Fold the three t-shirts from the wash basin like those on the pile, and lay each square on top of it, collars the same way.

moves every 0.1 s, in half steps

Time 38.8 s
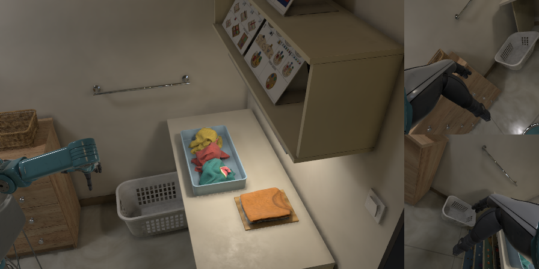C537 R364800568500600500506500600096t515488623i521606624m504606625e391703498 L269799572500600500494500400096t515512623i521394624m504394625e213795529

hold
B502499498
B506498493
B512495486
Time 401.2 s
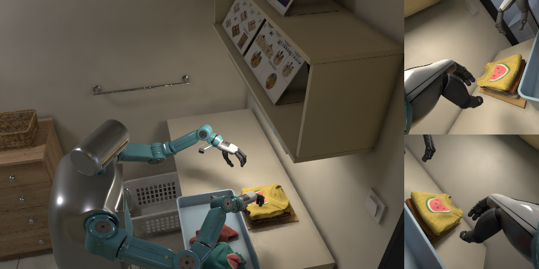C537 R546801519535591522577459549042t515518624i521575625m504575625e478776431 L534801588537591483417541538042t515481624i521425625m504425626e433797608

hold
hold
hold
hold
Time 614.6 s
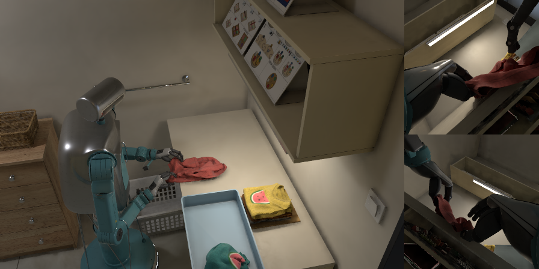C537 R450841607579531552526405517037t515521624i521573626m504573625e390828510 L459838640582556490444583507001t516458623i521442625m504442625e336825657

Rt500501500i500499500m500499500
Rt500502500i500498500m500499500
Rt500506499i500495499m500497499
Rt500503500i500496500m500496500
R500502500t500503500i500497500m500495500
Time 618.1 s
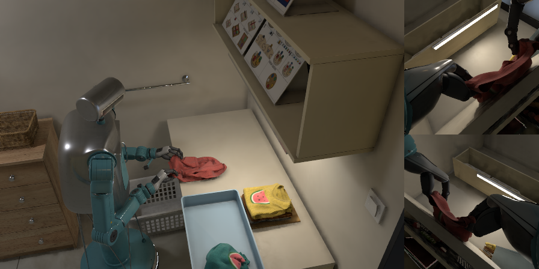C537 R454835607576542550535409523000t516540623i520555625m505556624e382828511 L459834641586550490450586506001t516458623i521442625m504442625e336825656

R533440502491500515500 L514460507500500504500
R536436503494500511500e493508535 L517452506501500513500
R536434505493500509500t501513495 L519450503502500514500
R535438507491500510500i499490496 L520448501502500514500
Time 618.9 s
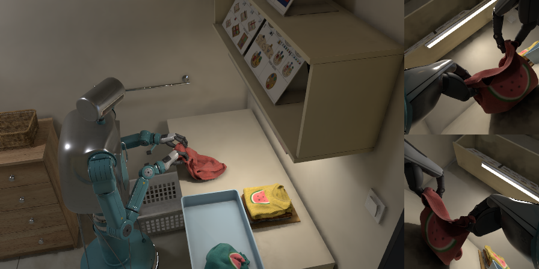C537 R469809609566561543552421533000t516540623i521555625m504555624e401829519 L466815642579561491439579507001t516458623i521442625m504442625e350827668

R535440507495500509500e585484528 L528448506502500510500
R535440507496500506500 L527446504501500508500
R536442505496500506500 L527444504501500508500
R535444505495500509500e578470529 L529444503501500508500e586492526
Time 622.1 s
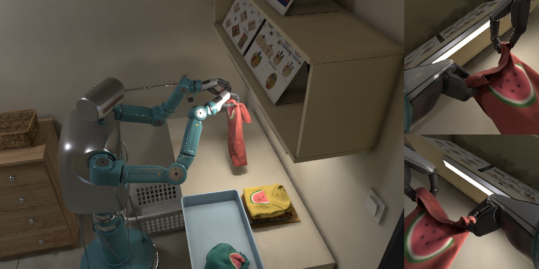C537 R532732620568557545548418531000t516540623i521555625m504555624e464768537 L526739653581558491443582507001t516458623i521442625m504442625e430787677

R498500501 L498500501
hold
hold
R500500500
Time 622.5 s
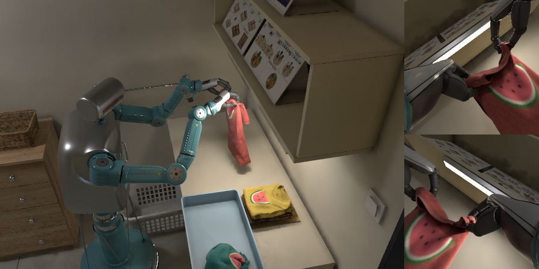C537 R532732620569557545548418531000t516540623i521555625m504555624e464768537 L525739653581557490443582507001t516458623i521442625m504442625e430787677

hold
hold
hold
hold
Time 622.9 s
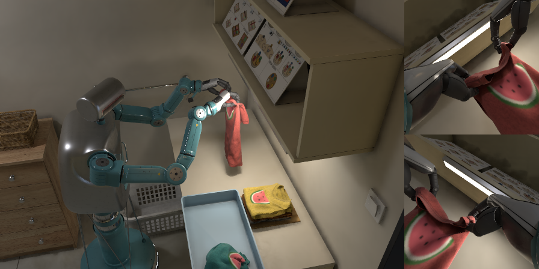C537 R532732620569557545548418531000t516540623i521555625m504555624e464768537 L525739653581557490443582507001t516458623i521442625m504442625e430787677

hold
hold
hold
hold
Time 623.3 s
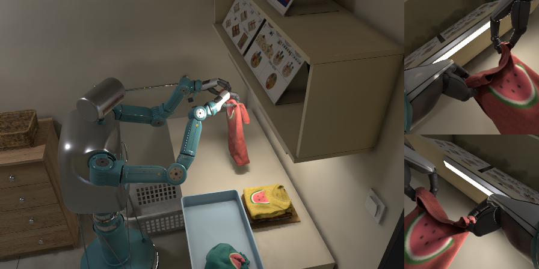C537 R532732620569557545548418531000t516540623i521555625m504555624e464768537 L525739653581557490443582507001t516458623i521442625m504442625e430787677

hold
hold
hold
hold
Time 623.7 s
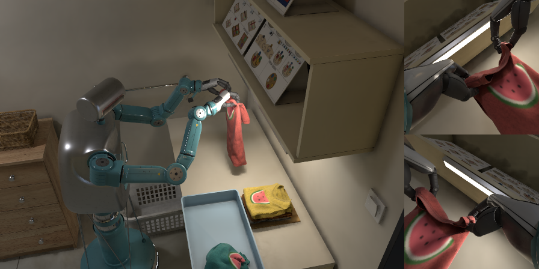C537 R532732620569557545548418531000t516540623i521555625m504555624e464768537 L525739653581557490443582507001t516458623i521442625m504442625e430787677

hold
hold
hold
hold
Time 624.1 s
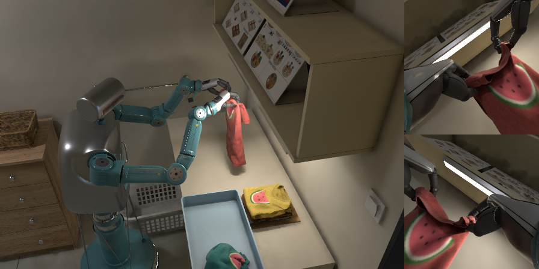C537 R532732620569557545548418531000t516540623i521555625m504555624e464768537 L525739653581557490443582507001t516458623i521442625m504442625e430787677

hold
hold
hold
hold
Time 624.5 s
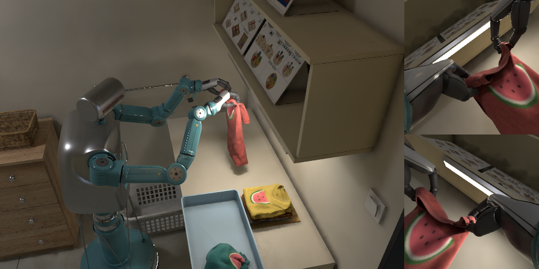C537 R532732620569557545548418531000t516540623i521555625m504555624e464768537 L525739653581557490443582507001t516458623i521442625m504442625e430787677

hold
hold
hold
hold
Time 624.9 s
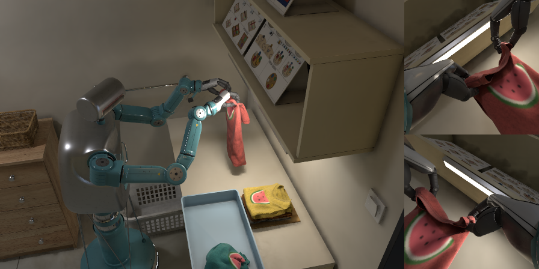C537 R532732620569557545548418531000t516540623i521555625m504555624e464768537 L525739653581557490443582507001t516458623i521442625m504442625e430787677

hold
hold
hold
hold
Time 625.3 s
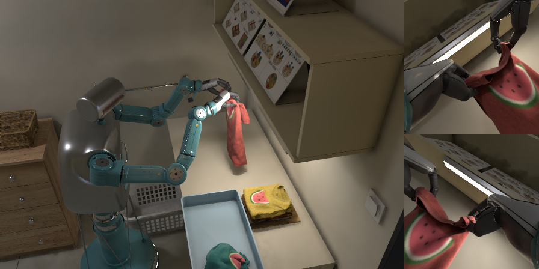C537 R532732620569557545548418531000t516540623i521555625m504555624e464768537 L525739653581557490443582507001t516458623i521442625m504442625e430787677

hold
R522502506505500496500 L521502504500500494500
R543504511507500491500 L544506508499500487500
R553508513507500486500e499504518 L556508510498500484500e504494499
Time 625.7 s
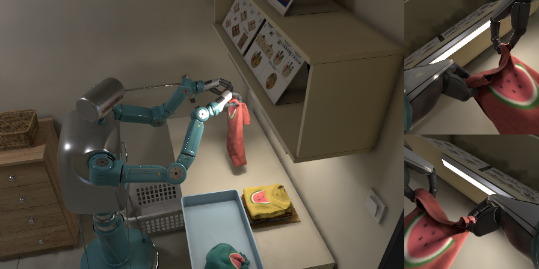C537 R536732621570554546545416529000t516540623i521555625m504555624e464768539 L530739654584554490446584507001t516458623i521442625m504442625e430787676

R552508511509500485500 L554504511498500484500e503486507
R550508512509500485500 L550504512498500484500
R552508511510500487500 L551506510498500484500
R551510510508500488500 L551510508498500486500
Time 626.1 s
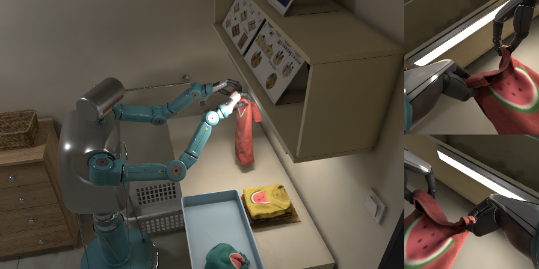C537 R548733624575544550537410524000t516540623i521555625m504555624e463769544 L541740656589544489456590505001t516458623i521442625m504442625e431784676

R549508508505500491500 L549510508500500489500
R546506507505500491500 L546508507499500492500
R544508508505500491500 L543506506499500492500
R541512505504502494500 L541512505499500492500m501505498
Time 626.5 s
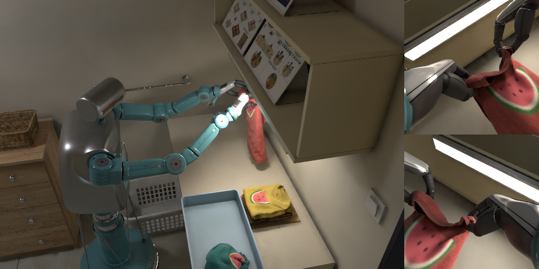C537 R556734626577538551532407521000t516540623i521555625m504555624e462764552 L550741657592538489462592505001t516458623i521442625m504442625e434778674

R535516505504502494500 L533516508499500492500
R519526505501500497500 L520524507
R506536504499500503500 L506532504501498502500
R496540495497500503500 L495538498500498506500
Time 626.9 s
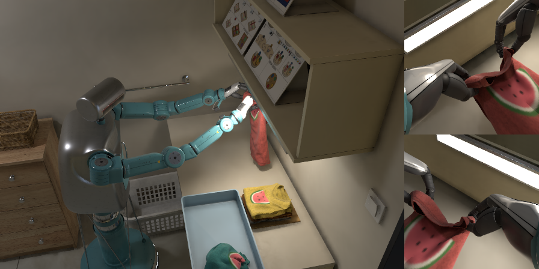C537 R562739627578535552529406519000t516540623i521555625m504555624e460762558 L556746659593535489466594504001t516458623i521442625m504442625e436775673

R487542494497500503500 L487538494500500506500
R476540494498500505500e502554462 L480538493
R468534496498500505500 L473534496501500504500
R463534493497500503500 L468532496500500506500
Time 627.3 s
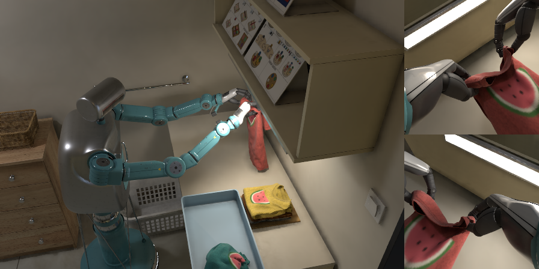C537 R558748626577539551533408521000t516540623i521555625m504555624e461772552 L552755658592538489462592505001t516458623i521442625m504442625e432784673

R458536493497500503500 L464532495
R454538493498500505500 L461536494500500504500
R449540492498500505500 L458536493500500506500
R447542491496500506500e488546460 L455536490500500506500
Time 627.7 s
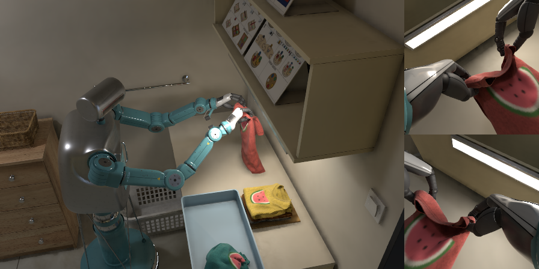C537 R550755624576542550535409522000t516540623i521555625m504555624e458784544 L545761657590542490459591505001t516458623i521442625m504442625e427795673

R445542492495500504500 L454540488500500506500
R446540489496500506500 L452542489500500506500
R449542490496498506500 L453542491502500506500
R452540489 L457540494502500506500
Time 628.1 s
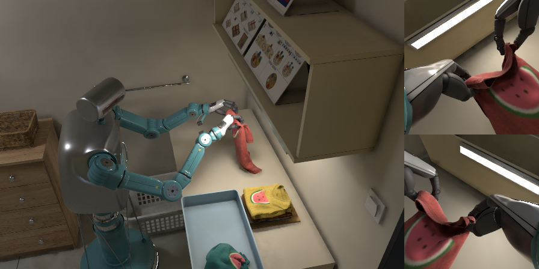C537 R538764622574546548539411525000t516540623i521555625m504555624e455793537 L535769654588546490455589505001t516458623i521442625m504442625e419805672

R456540487497500503500 L462538492
R459538490 L464540491500500504500
R463540493497500503500 L463542489500500504500
R463542493498500505500 L462540492500500504500
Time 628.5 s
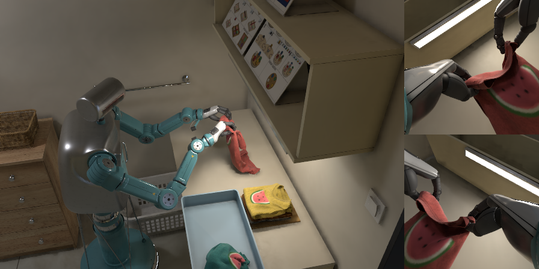C537 R528773620573549548541413527000t516540623i521555625m504555624e450801533 L526779652587549490451587506001t516458623i521442625m504442625e411813671

R460542492 L462540492500500504500
R460540492499500503500 L465538493501500504500
R460540492497500503500 L465538493501502504500
R460542492497500503500 L463538493501502504500
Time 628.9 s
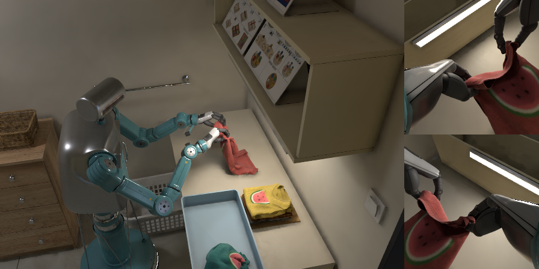C537 R520782618572551547543414528000t516540623i521555625m504555624e444809530 L518787651585551490449586506001t516458623i521442625m504442625e403819670

R458542493497500503500 L461540494500500504500
R458540493499500503500 L463540493
R459542495 L464538491501500502500
R461542494499500503500 L464540491501500502500
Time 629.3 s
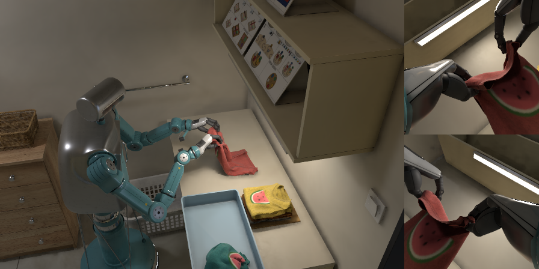C537 R511791616571553546545415529000t516540623i521555625m504555624e436815527 L510795649584553490447585506001t516458623i521442625m504442625e394823669

R461542494 L463540493
R462542492 L463540493499500503500
R462542492499500503500 L463538493
R462542492 L463540493501500504500
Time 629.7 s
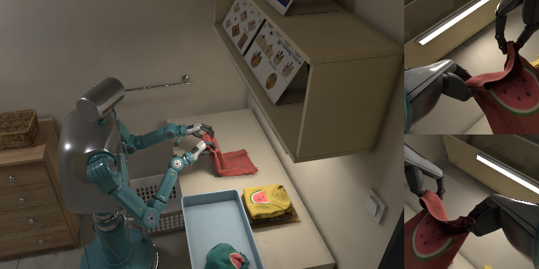C537 R504798615570554546546416529000t516540623i521555625m504555624e427821525 L503803648584554490446584506001t516458623i521442625m504442625e384827667

R462542492 L463540493
R462542492498500501500 L462542492
R465538493 L465538493499500503500
R478526494499500503500 L476524494
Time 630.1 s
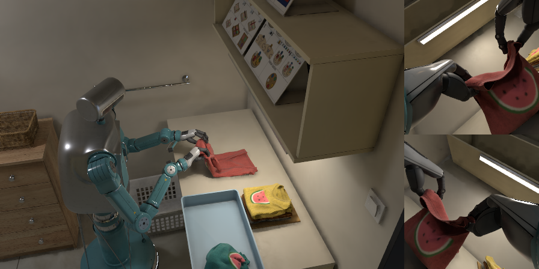C537 R496807613570555545546417530000t516540623i521555625m504555624e417826523 L495811647583555491445583507001t516458623i521442625m504442625e374829665

hold
R500502500 L500502500
hold
L500500500
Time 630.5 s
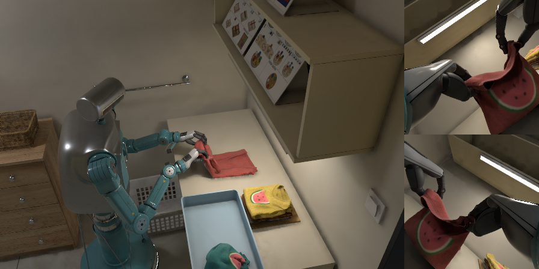C537 R494809613569556545547417530000t516540623i521555625m504555624e416826523 L493813646582556491444583506001t516458623i521442625m504442625e373830665

hold
R491508499 L491508499
R475522497 L479522496
R465530495e459512489 L468530496
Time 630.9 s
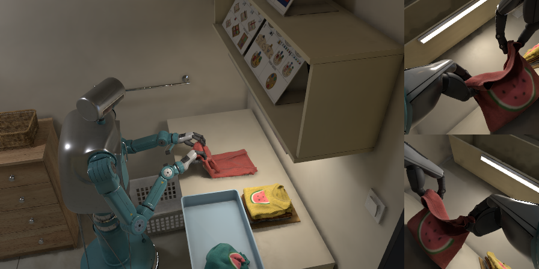C537 R492812613569556545547417530000t516540623i521555625m504555624e413827523 L491816646582556491444583506001t516458623i521442625m504442625e370830665

R463534493 L467532494
R463534493499498498500 L468532496
R463534493 L469532493
R463534493 L469530493502502499500
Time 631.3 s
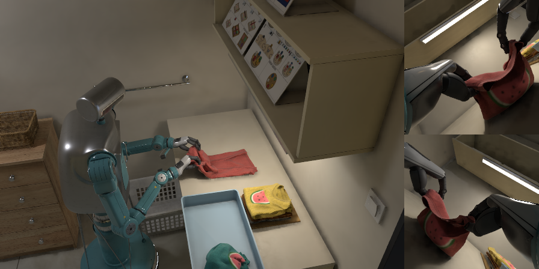C537 R483819611569556546546417531000t516540623i521555625m504555624e403829521 L483823644582556490444583506001t516458623i521442625m504442625e362830663

R464536495 L469532493
R464536495 L468532496
R465534495 L468530496
R467532494e443502508 L470526495
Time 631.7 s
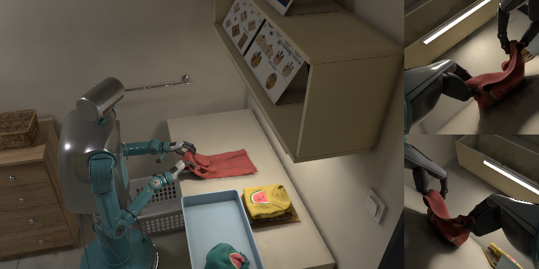C537 R475827610569556546546417531000t516540623i521555625m504555624e391831522 L477829643582556490445583507001t516458623i521442625m504442625e354829662

R467530494e449500503 L471526497
R468528496e458498498 L471522497
R466526496e467496494 L471522497
R464526497e474496489 L473520496
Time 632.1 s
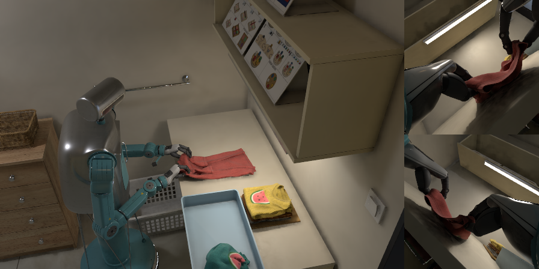C537 R468832609569556546546417531000t516540623i521555625m504555624e381830522 L471834643582556490445583507001t516458623i521442625m504442625e348828661

R464526497e482494481 L471518497
R466522496e487494479 L470516495
R468518496 L469514493
R476514494 L476508494
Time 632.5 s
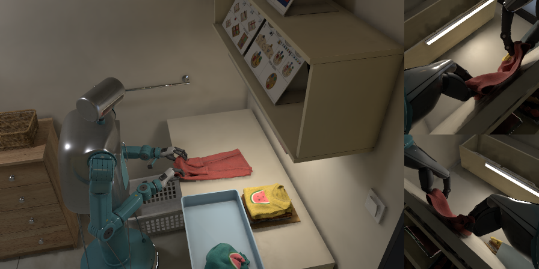C537 R462837608569556546546417531000t516540623i521555625m504555624e378829518 L464837642582556490444583507001t516458623i521442625m504442625e342827660

hold
hold
hold
R501500497 L498498501
R502498495t501510497i499492497m500498499 L494496502t500491497i500509497m500504498
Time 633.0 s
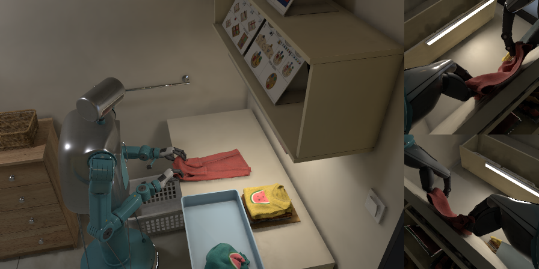C537 R461837608569556546546417531000t516540623i521555625m504555624e377829517 L464837641582556490445583507001t516458623i521442625m504442625e340826660

R500498494t500499499i500501499m500504500 L490496502t499502500i500501499m500498499
R495500493t499495501i500503500m500504501 L485498500t499507501i500499500m500498500
R489504494503502497500t499488501i500510500m500510501 L476500499499500496500t499514501i500492500m500492500
R483506494504502494500t499491502i500507501m500504501 L464502497499500492500t499509502i500495501m500497501
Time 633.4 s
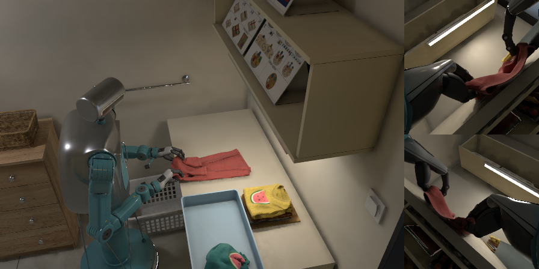C537 R460837606569555546546417531005t515538623i521558625m504558625e377828515 L461836642582556490445583507007t516463623i521442625m504440625e337825660

R478506494505500491500t500490501i500509500m500508500 L462504496498498490500t500511500i500492500m500493500
R478506494505500491500t500497500i500502500m500502500 L462506496498498490500t500503500i500498500m500498500
R480506493506500493500t500493500i500506500m500507500 L464506497499500492500t500506500i500493500m500493500
R481504495504500494500t500498500i500501500m500502500 L467504498500500494500t500501500i500498500m500498500
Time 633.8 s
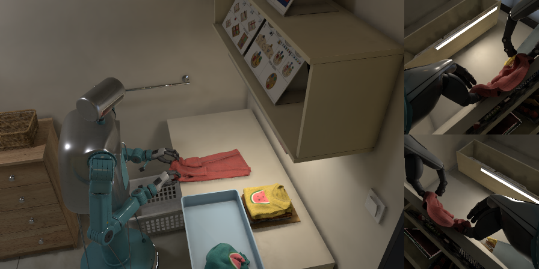C537 R456838605573550547542413527023t515528624i521566625m504566625e379828510 L453837641586550490450587506024t515473624i521434625m504434625e330822658

R483504494502500495500t500494500i500506500m500506500 L469504497500500494500t500505500i500494500m500495500
R484504493502500495500t500498500i500502500m500502500 L471504497500500494500t500502500i500498500m500499500
R482502492504500494500t500497500i500504500m500504500 L471504497500500494500t500504500i500497500m500497500
R482500492t500498500 L471504499498500494500i500498500m500498500
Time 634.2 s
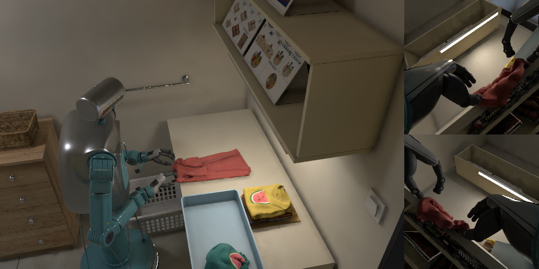C537 R452838604575545549538411525033t515523624i521571625m504571625e380827507 L446838640589545490455589506033t515477624i521429625m504430625e325819657

R481498490500498500500e484494487 L470498501498502501500
R480494489498496505500t500498500i500501500m500501500 L471494503500504506500t500502500i500498500m500498500
R478490487495496509500m500501500 L469490504501504508500i500499500
R478488489494496507500 L471490503501504508500
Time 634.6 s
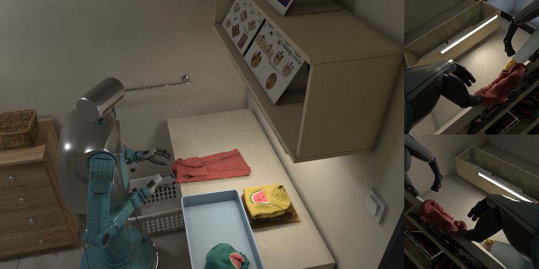C537 R448837601573548550540412527037t514521624i521573625m504573625e376825504 L440837641587548488453588506038t515479624i521427625m504427625e319815659

R486490493 L482494503500504506500
R495496498 L494498500
hold
hold
